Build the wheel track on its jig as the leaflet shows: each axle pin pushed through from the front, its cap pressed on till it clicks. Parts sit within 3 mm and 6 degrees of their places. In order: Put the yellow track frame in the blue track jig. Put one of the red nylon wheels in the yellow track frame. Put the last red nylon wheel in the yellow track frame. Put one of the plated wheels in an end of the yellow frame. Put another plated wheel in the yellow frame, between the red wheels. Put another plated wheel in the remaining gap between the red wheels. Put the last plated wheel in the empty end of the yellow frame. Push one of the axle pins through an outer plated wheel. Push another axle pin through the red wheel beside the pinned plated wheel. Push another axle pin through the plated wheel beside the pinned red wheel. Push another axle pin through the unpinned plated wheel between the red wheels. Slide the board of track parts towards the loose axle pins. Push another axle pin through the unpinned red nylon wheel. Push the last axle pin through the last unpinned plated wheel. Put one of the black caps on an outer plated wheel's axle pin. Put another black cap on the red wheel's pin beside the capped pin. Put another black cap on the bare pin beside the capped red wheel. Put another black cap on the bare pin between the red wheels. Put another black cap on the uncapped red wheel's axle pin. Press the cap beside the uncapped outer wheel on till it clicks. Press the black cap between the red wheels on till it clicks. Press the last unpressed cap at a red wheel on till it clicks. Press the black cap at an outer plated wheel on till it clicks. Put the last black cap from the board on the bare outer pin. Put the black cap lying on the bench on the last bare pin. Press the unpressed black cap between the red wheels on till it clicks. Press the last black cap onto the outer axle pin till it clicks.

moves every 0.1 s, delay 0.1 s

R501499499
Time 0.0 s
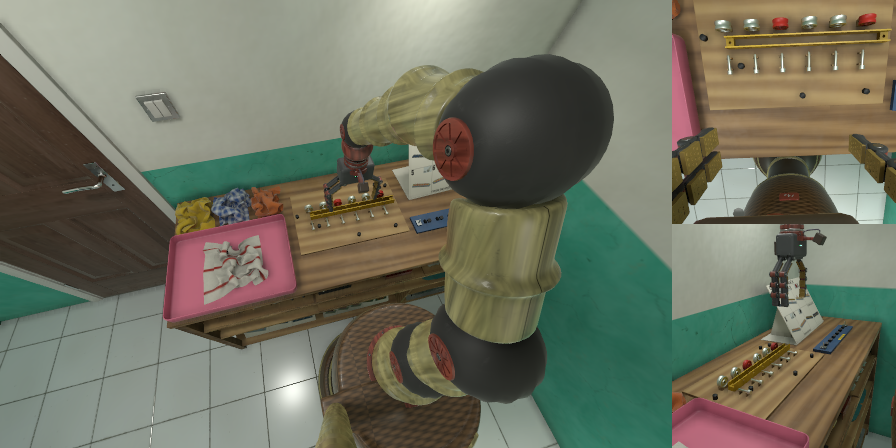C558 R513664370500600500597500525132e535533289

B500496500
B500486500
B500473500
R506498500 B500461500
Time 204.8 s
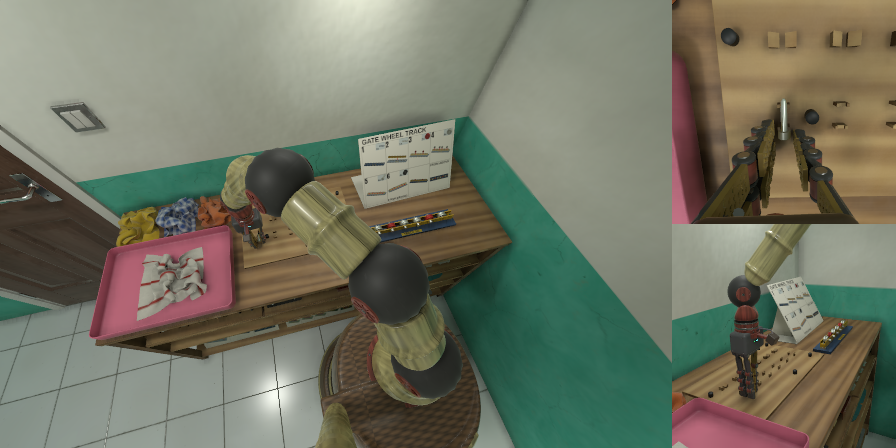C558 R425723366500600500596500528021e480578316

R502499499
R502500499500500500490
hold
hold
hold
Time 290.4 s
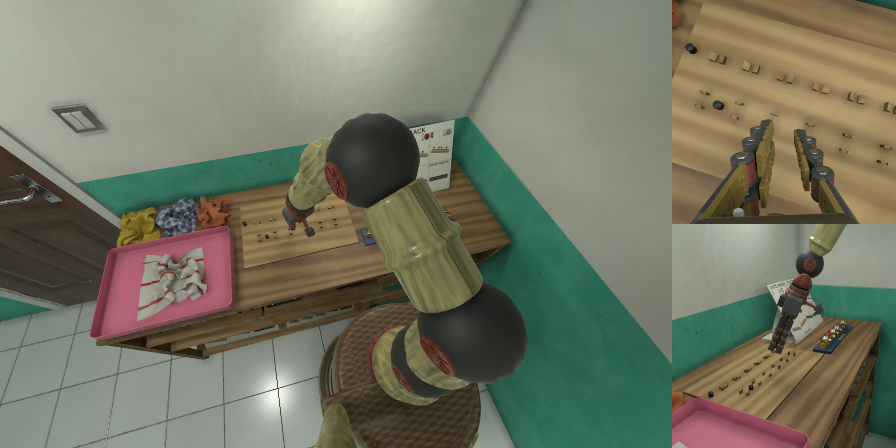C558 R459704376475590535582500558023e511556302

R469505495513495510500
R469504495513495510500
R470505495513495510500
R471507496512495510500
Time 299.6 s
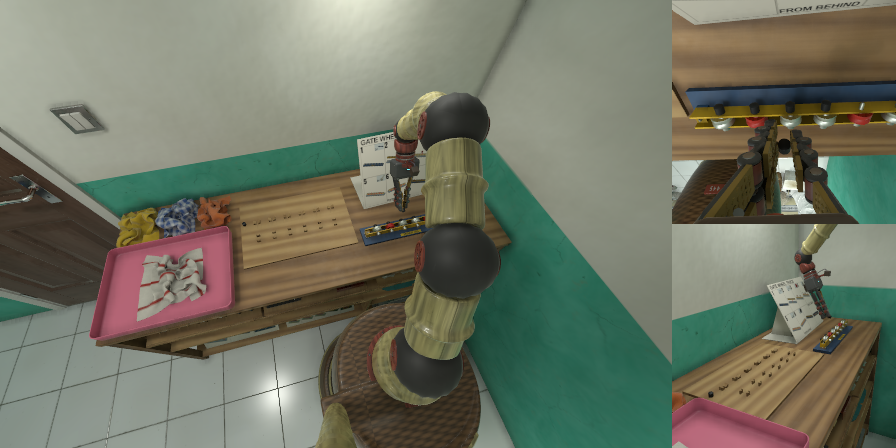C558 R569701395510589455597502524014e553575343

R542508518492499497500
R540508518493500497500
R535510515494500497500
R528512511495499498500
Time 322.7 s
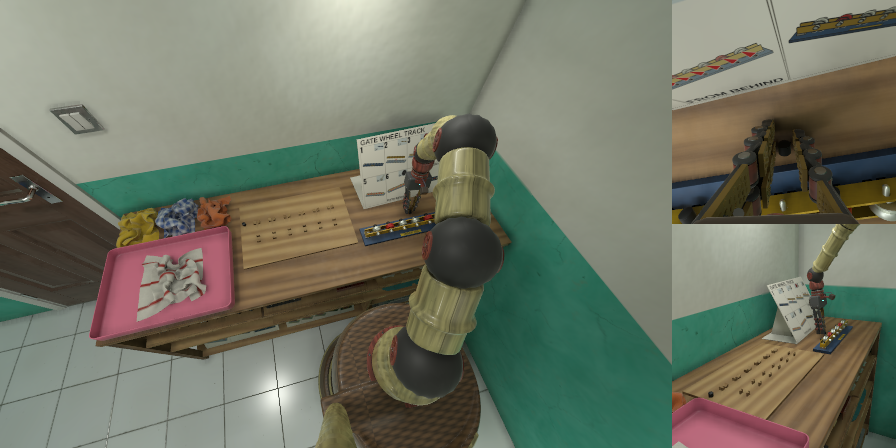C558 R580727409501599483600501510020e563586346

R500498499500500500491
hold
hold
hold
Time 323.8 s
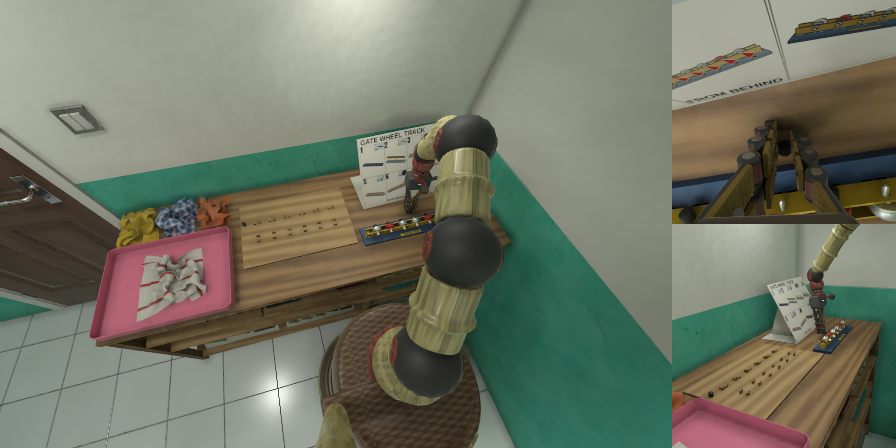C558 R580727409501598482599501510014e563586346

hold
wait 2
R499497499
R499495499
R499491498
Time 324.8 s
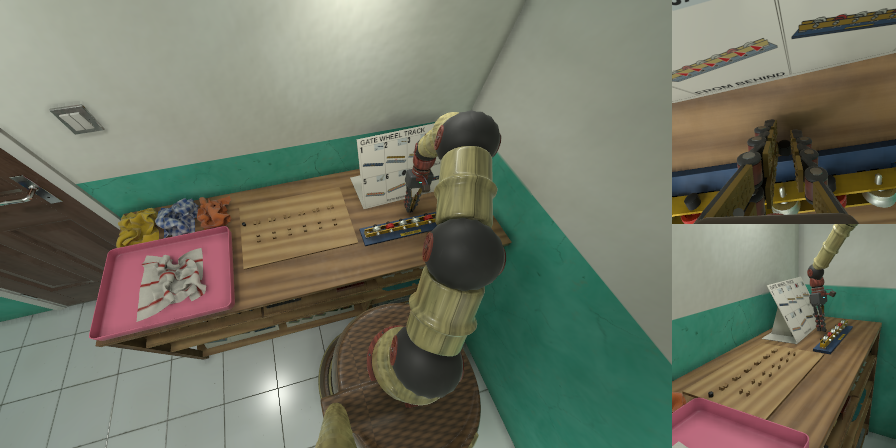C558 R580722407501598483599501514014e562581344

R496490488500492500500
R496493487500493499500
R497494489500495500500
R498495490499497500500
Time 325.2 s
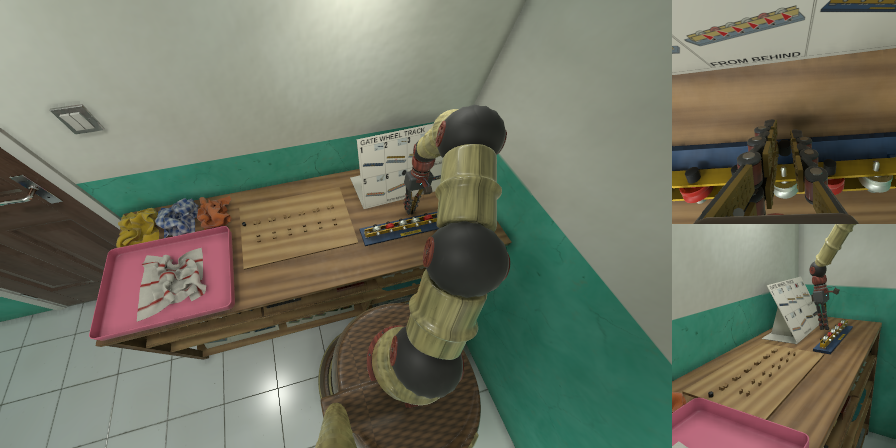C558 R579720402504599483597501524014e561577341

R500496492
R500499493
R500498495
hold
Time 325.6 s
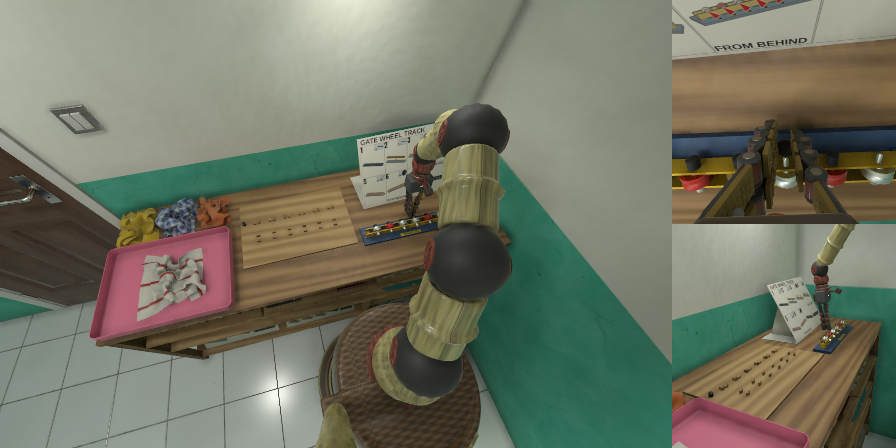C558 R579719400504598482597501525014e560576340

hold
hold
R500498498
R501498497
R501498497
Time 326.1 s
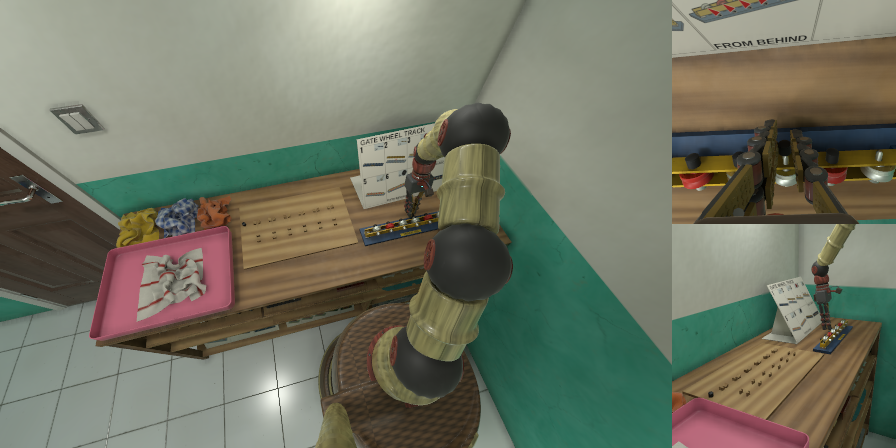C558 R579719399504598483597501525014e561575339

R500499497
R500499497
R500498497
hold
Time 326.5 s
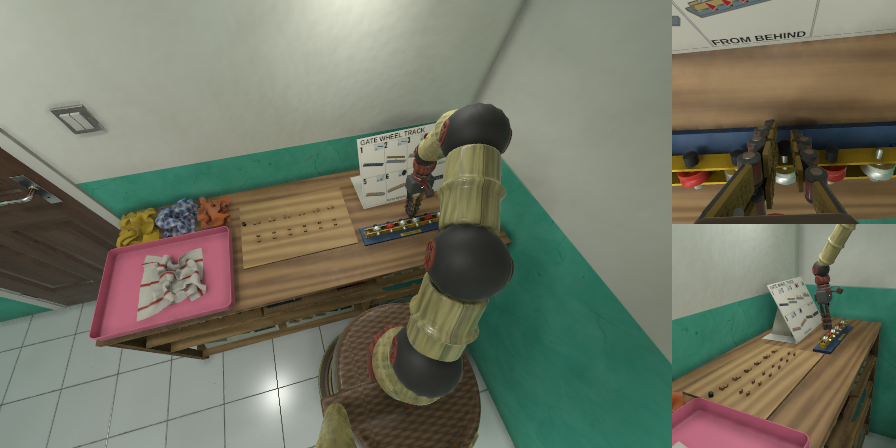C558 R579719398504598483597501525014e561575339

R499498498
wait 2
R499499498
R498500498
hold
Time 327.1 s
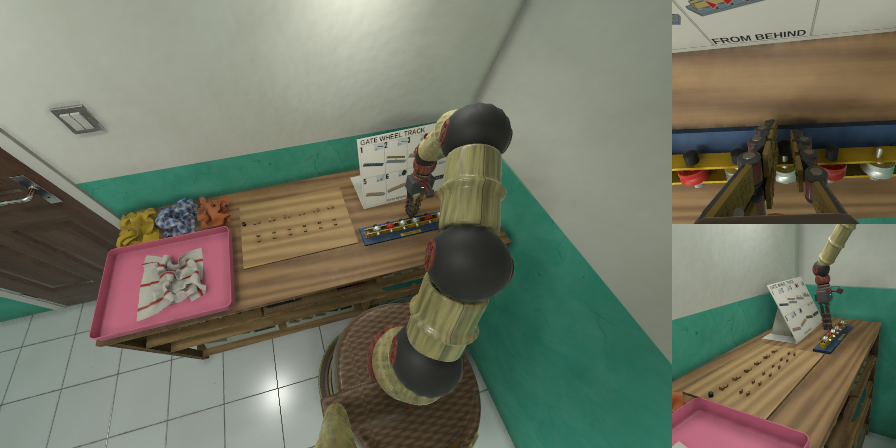C558 R579719398504598482597501525014e561575339

hold
hold
hold
R500497498
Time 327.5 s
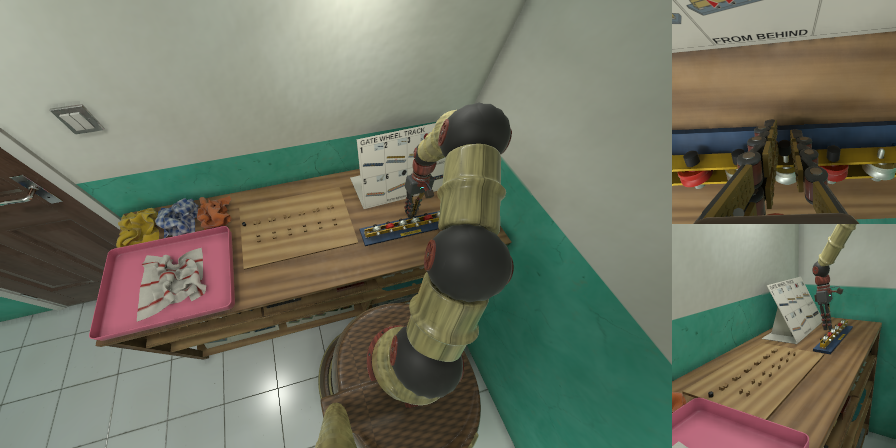C558 R579720398504598483597501525014e561575339

hold
R500498498
hold
R499498498
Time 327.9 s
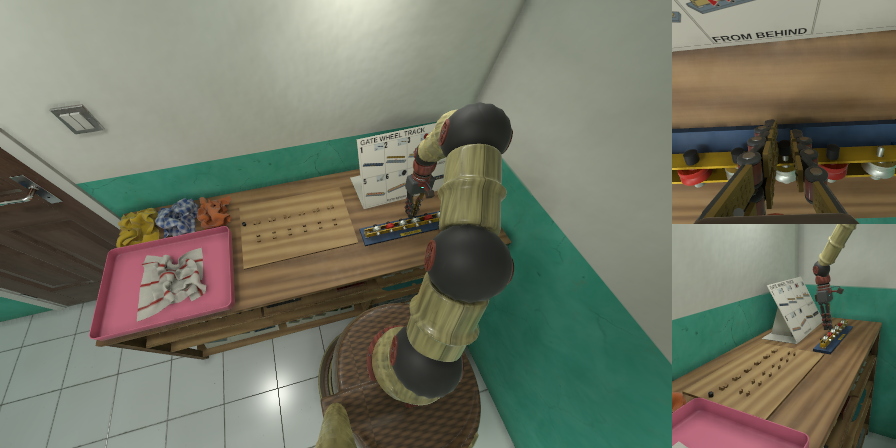C558 R579719398504598483597501525014e561575339

R499498498
hold
hold
hold
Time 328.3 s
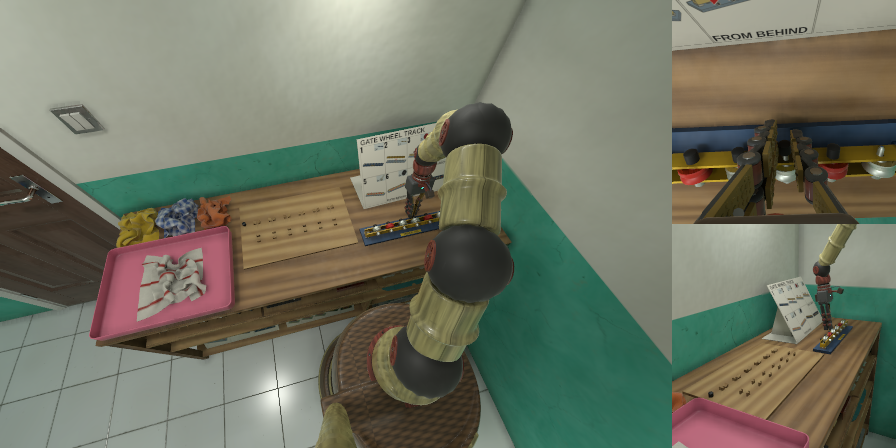C558 R579719398504598483597501525014e561575339

R500498499
R500498498
hold
R500498498
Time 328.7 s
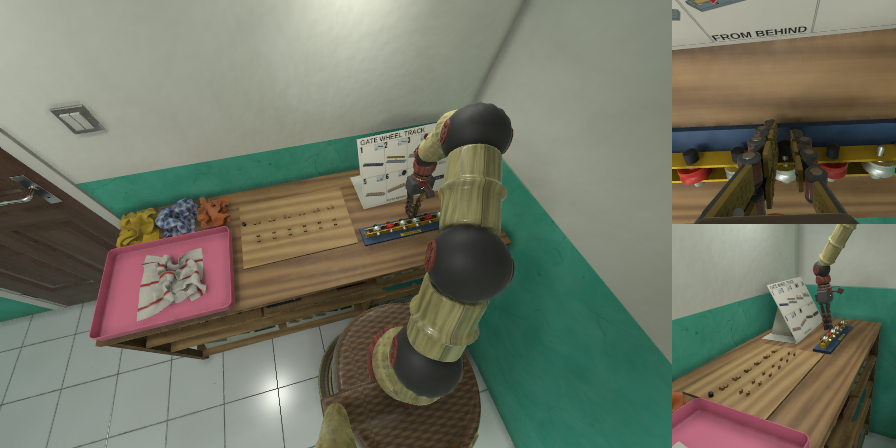C558 R579719397504598483597501525014e561575338

R500498498
hold
hold
R499498500
R499498502
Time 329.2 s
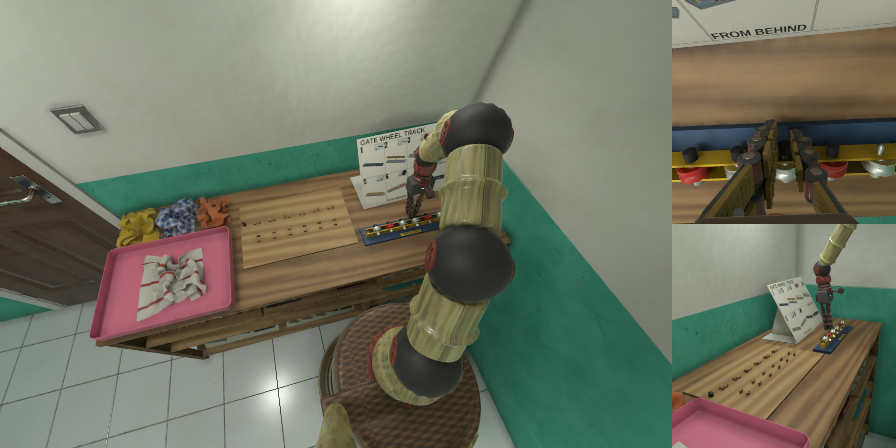C558 R579719397504598482597501525014e561575339

R498498503
R498498503
R499495502501500500500
R500491500
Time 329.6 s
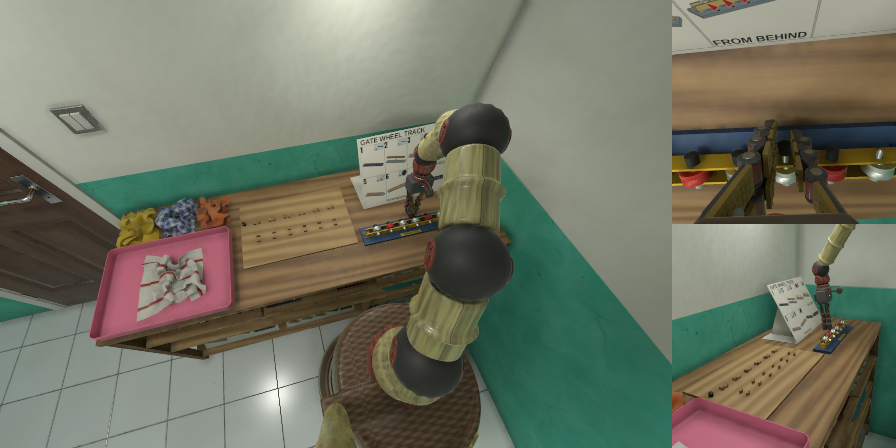C558 R579719399504598483597501525014e561575339

R500486498
R500483496
R502480492502500500500
R504480486503500501500
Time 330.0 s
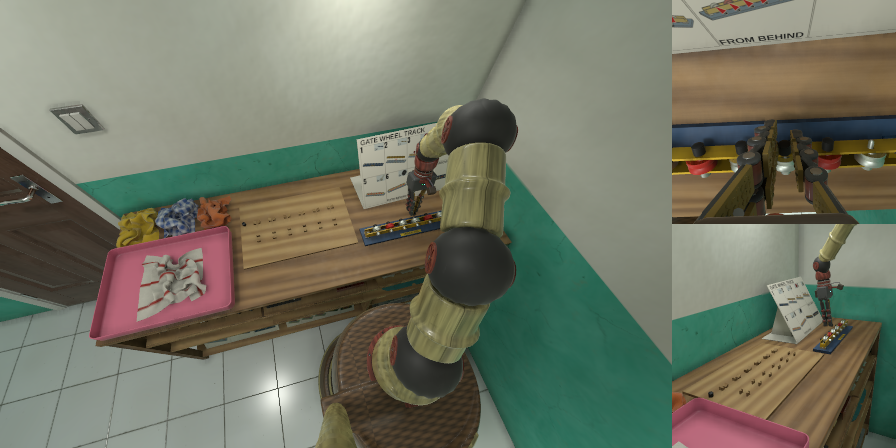C558 R580713397504599484597500525014e560570335

R507485478504500501500
R510491473504500501500
R511496470505500502500
R511498470505500502500
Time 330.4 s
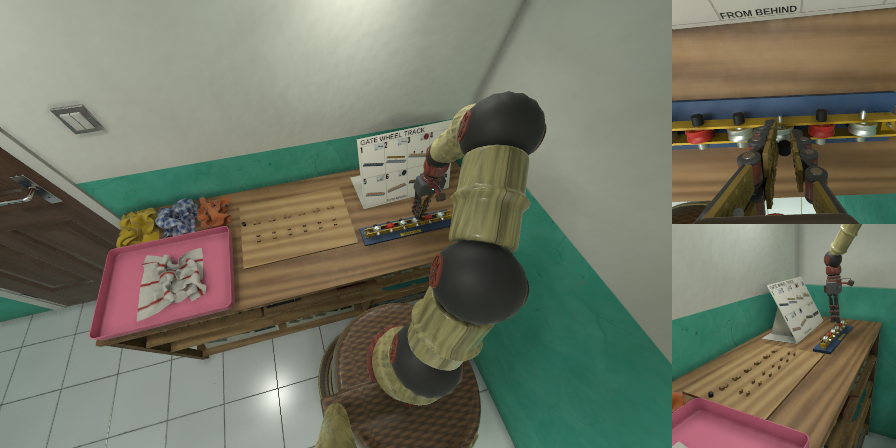C558 R584709387501600492597501525014e563562325

R510499471504501501500
R509500475504500500500
R506506481503500500500
R504511487502500501500
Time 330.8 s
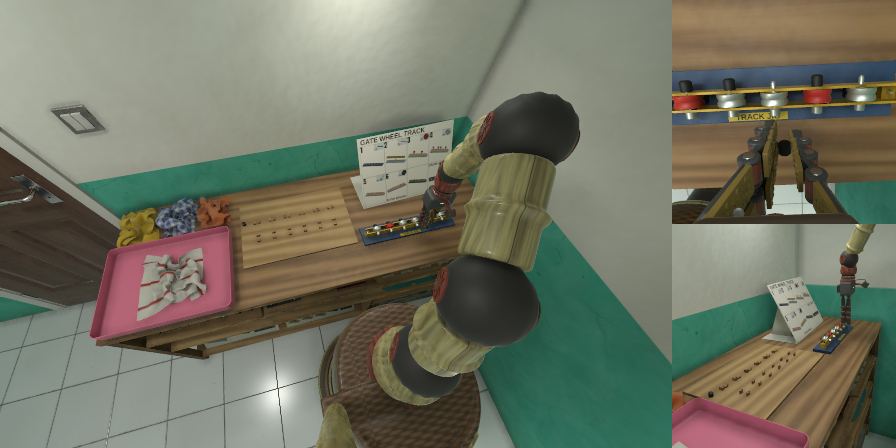C558 R588710377500600498597500525014e565558319

R502514493
R501514496501500500500
R500513497
R499511498
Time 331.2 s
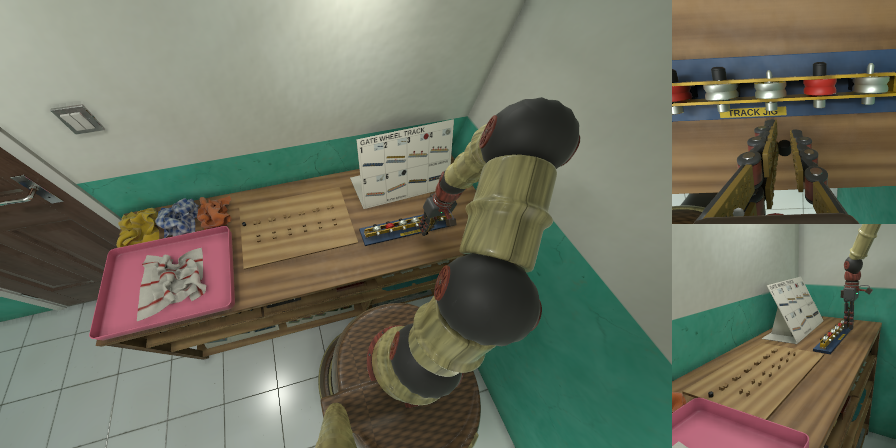C558 R588717375499600499597501525014e567561320

R499508499
R499506500
R499502502501500500500
R499500503
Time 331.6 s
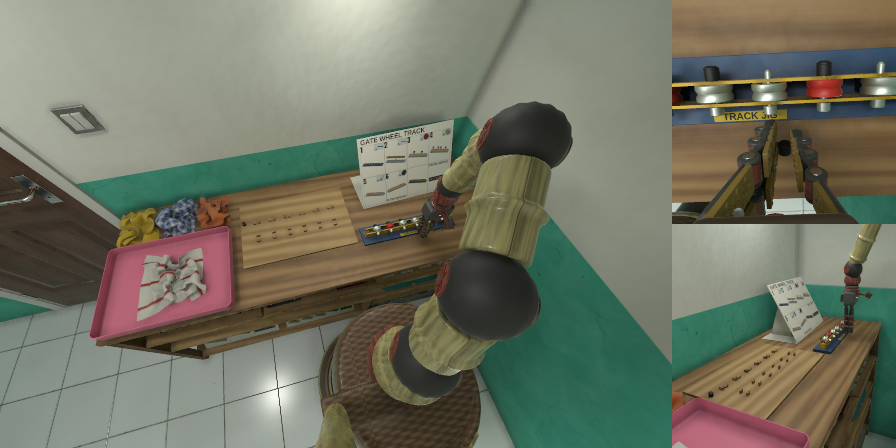C558 R588720376499600499597501525014e568563322

R498498503
R498498502
R499498502
R499498502
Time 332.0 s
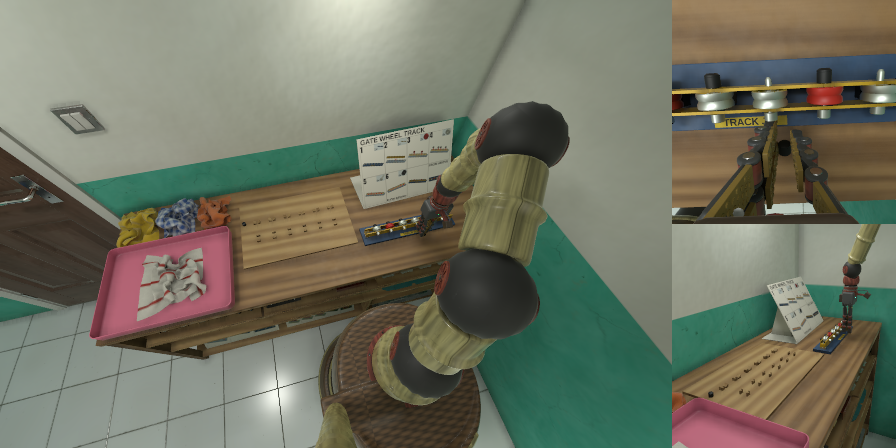C558 R588720377499600500597501525014e567564323

hold
R499498501
hold
hold
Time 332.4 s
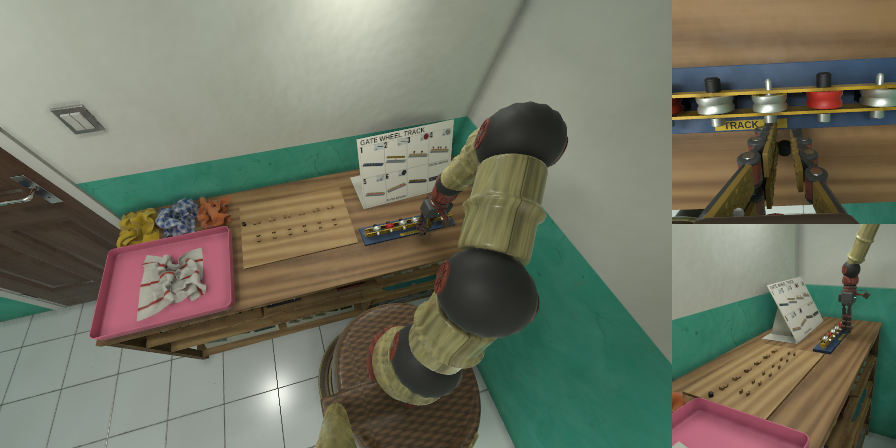C558 R588720378499600500597501525014e567564323

R500498497
R501497494
R501493493
R501489494
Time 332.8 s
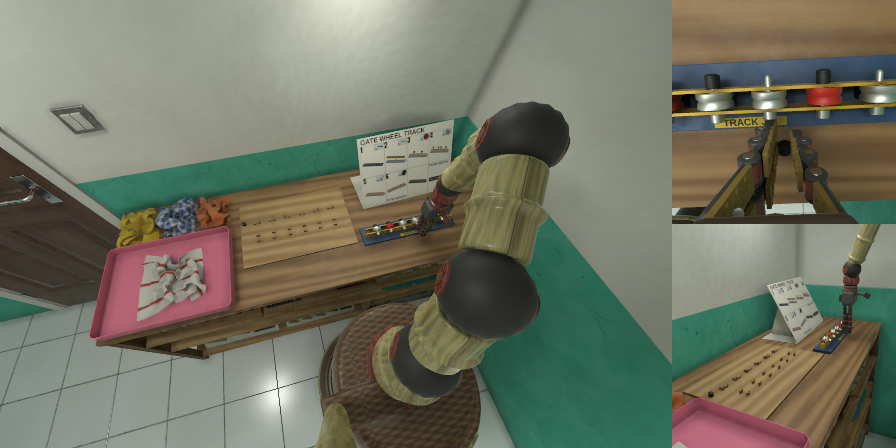C558 R588719377499600500597501525014e567563322

R500484496
R499480499
R496477504498500499500
R494479509497500499500
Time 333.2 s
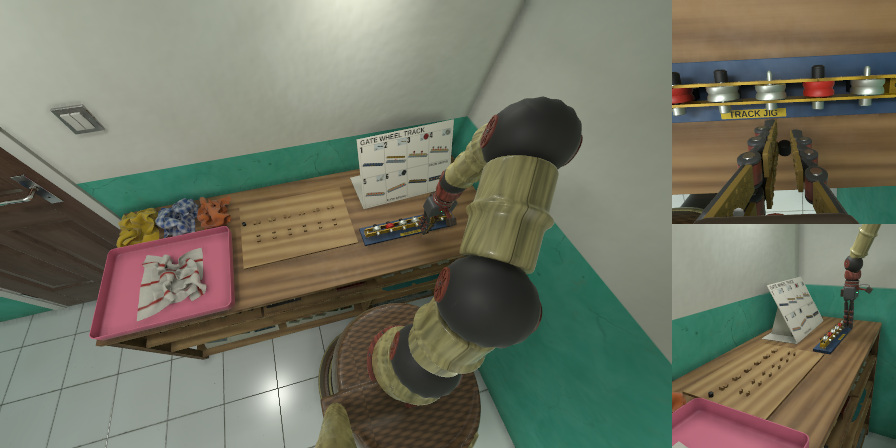C558 R588712377500600499597500525014e565559319

R491487519495500499500
R488495527494500499500
R487499530494500499500
R488499529495500499500
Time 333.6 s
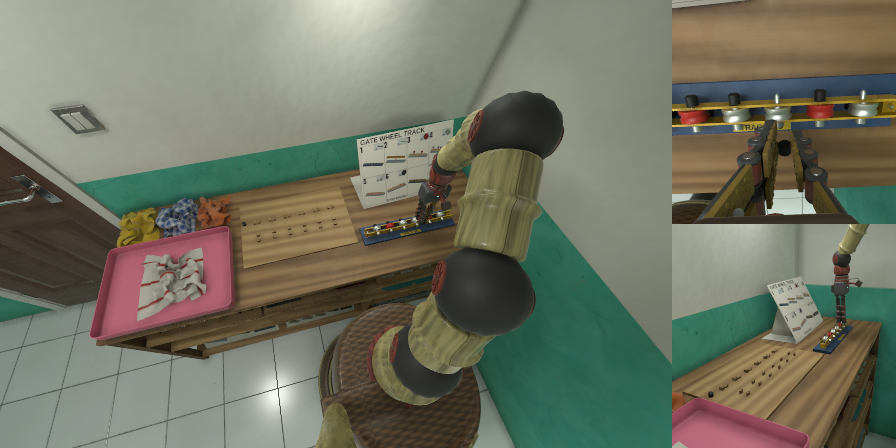C558 R584709387502600491597501525014e563562326

R489499526496500499500
R490500522497500499500
R492505518498500499500
R494511513498500499500
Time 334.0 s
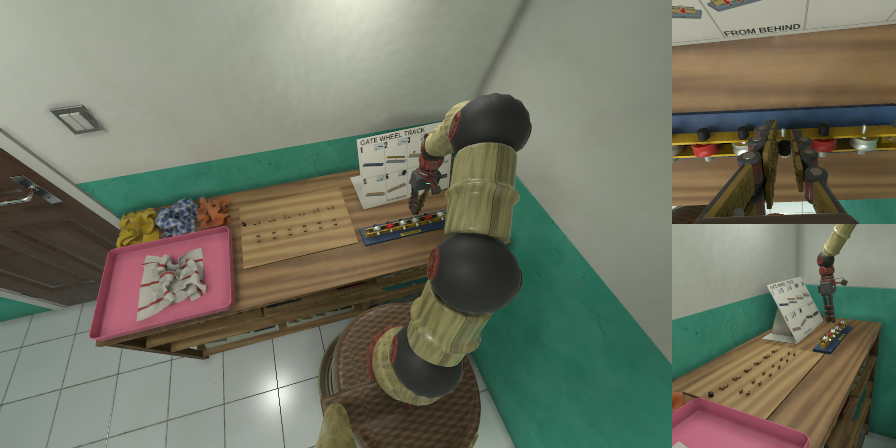C558 R580710398503599484597501524014e560569334

R496513509
R497513506500500500500
R498512502500500500500
R499511499
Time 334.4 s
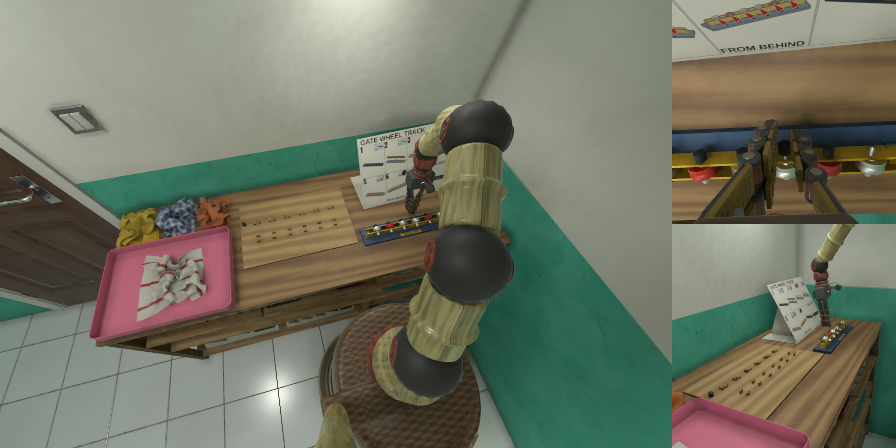C558 R578717401503598483597501525014e560574339

R500507496
R501503495
R501499495
R500498496
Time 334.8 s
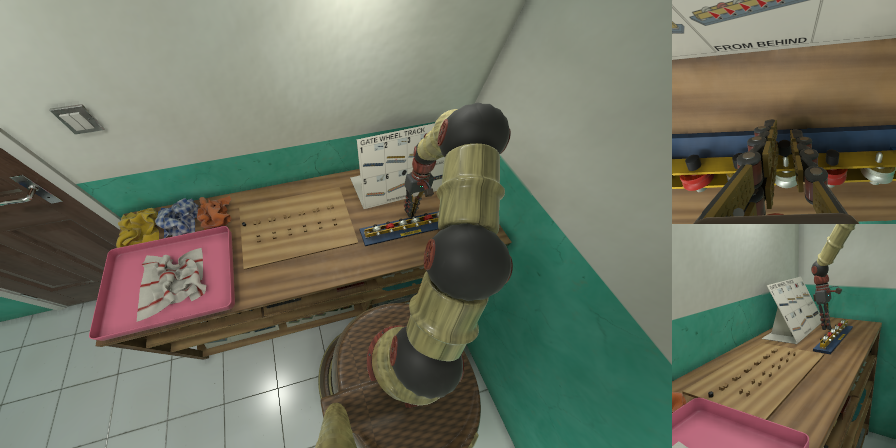C558 R579719399504598483597501525014e561575339

hold
hold
hold
R500498498
R500498497
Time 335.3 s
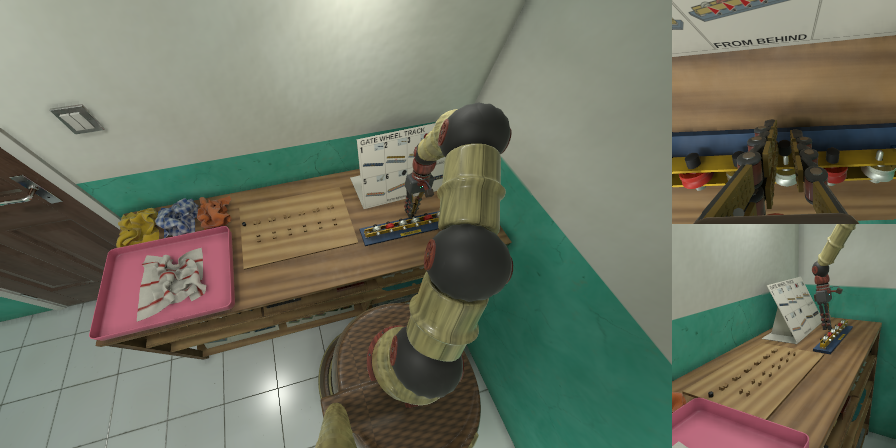C558 R579719399504598483597501525014e561575339

R500498497
R500498497
R500499497
R500499496
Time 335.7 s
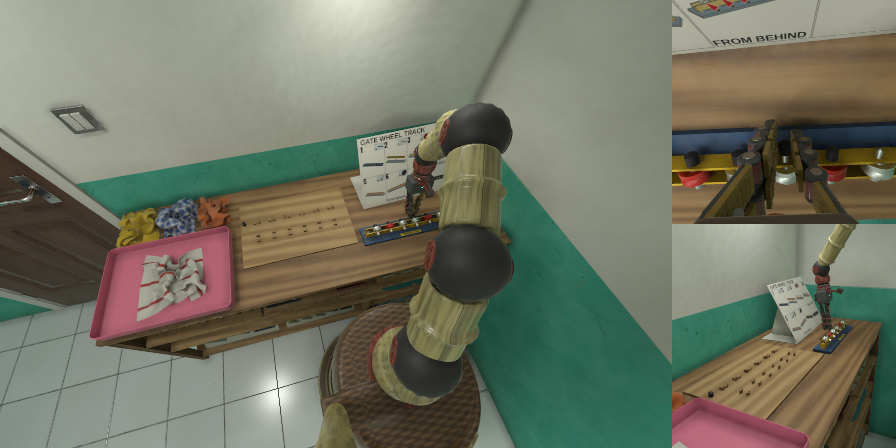C558 R579719398504598483597501525014e561575339

hold
R500498497
hold
hold
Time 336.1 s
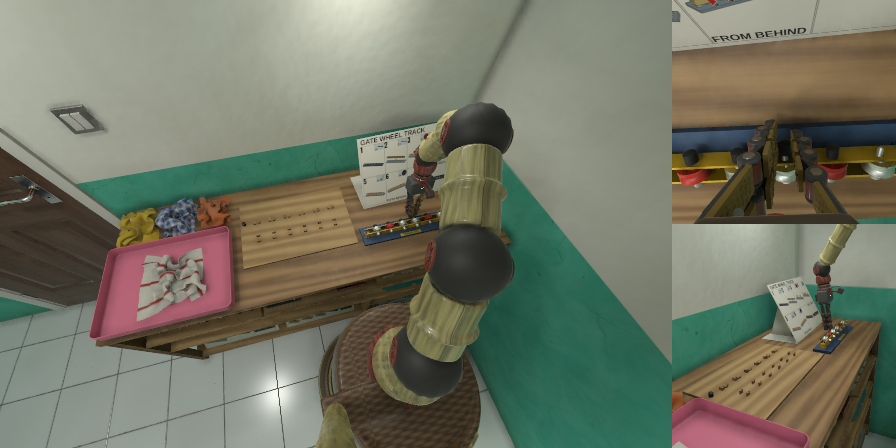C558 R580719398504598483597501525014e561574338

R499498499
hold
hold
hold
